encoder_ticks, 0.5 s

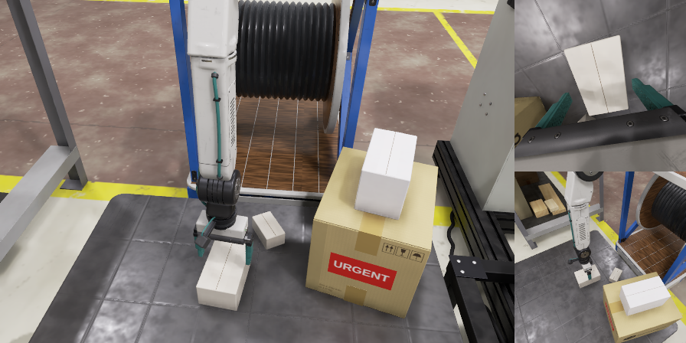R joints 5 99 77 0 4 1, 717 -72 259, 0 0 -100, -11 -99 0, 110. Camera 1382 76 1049, -78 -8 -62, -10 99 0
2105,3179,2926,2051,2090,2060,110

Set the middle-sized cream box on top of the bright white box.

2109,3221,2873,2048,2101,2054,110
